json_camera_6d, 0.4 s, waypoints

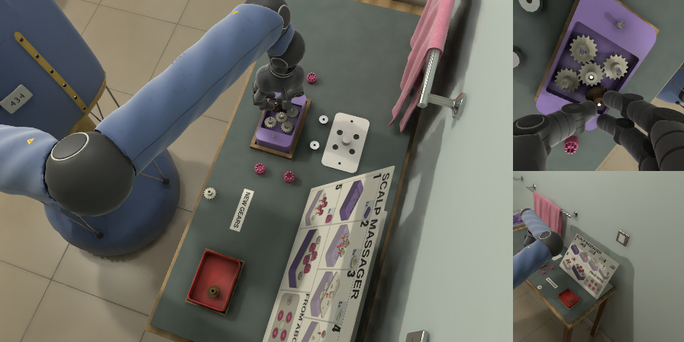R 49 -183 1179, -4 23 97, -99 10 -6, 2, tips 0 -13 177, 15 15 179, -15 9 177. Camera 1114, -5 -37 -93
{"arm": {"position": [0.049, -0.183, 1.179], "rotation": [0.114, 0.967, -0.228, -0.993, 0.102, -0.061], "gripper": 0.002, "thumb": [0.000, -0.013, 0.177], "index": [0.015, 0.015, 0.179], "middle": [-0.015, 0.009, 0.177]}}

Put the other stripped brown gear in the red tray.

{"arm": {"position": [0.049, -0.186, 1.174], "rotation": [0.113, 0.967, -0.228, -0.993, 0.101, -0.062], "gripper": 0.000, "thumb": [0.000, -0.009, 0.175], "index": [0.015, 0.009, 0.177], "middle": [-0.015, 0.007, 0.177]}}
